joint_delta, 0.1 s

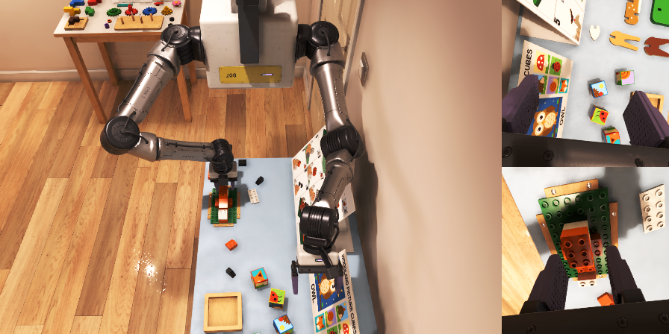R joints 79 28 -123 124 58 -65 -76, 316 -101 100, 0 0 -100, -3 100 0, 44. L joints 68 9 -40 50 28 -74 23, 794 161 307, 57 0 -82, 0 -100 0, 94. Torso joints 396. Base. Camera 1211 20 1285, -64 -2 -77, 0 100 -2

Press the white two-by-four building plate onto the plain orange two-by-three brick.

R495449510479514493497500 L499501500502500500500500 B500500500
